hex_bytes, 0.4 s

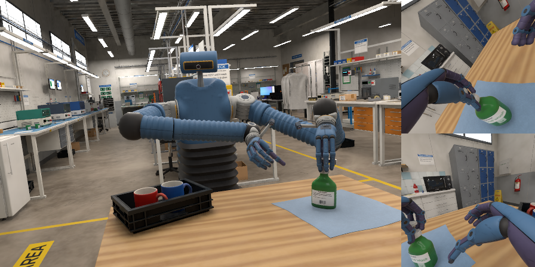R 247 268 1107, 52 57 -64, -64 -24 -73, 82, tips 15 -7 141, 23 90 142, 6 90 142, -10 91 137. L 383 279 1027, -9 97 -24, 33 26 91, 24, tips 16 -26 144, 24 -63 143, 6 -67 143, -10 -58 137. Camera 413, -1 13 99, 100 8 0

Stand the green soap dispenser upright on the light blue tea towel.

8017FE8008008008004A78008008008008008008008008008008008007FF8028008008007FFC207F38AD8078177828197FF79581F8007E3800
